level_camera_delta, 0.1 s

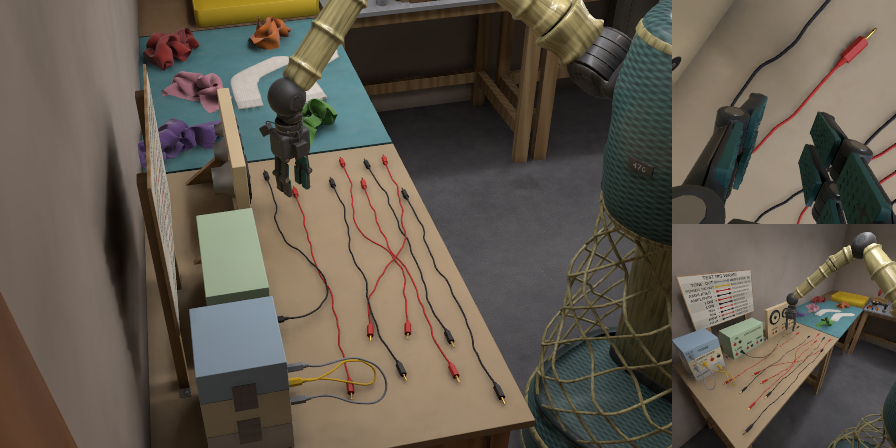R -138 1089 1658, 0 100 0, 80 0 61, 40. Base. Camera 1193, -2 59 81, 100 3 0

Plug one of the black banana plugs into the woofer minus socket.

R481502559501520501500 B500500500
